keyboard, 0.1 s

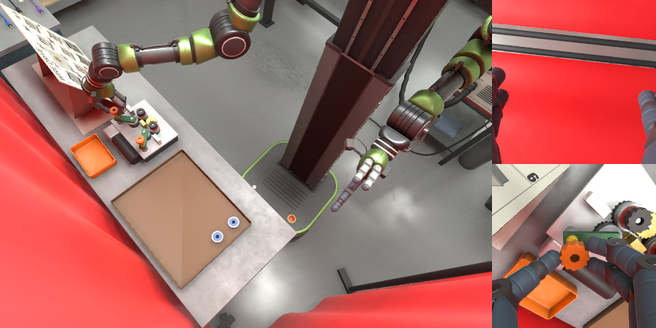R -390 886 612, 7 100 0, 100 -7 2, 24, tips 0 -21 145, 12 20 146, -12 19 146. L 276 642 236, -66 -7 -75, -5 100 -5, 126, tips 0 75 145, 12 -74 147, -12 -74 147. Base. Camera 1857, 6 90 43, 100 -7 0

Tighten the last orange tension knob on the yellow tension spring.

R> x5 thumb 0 3 -1 middle 0 -1 -1
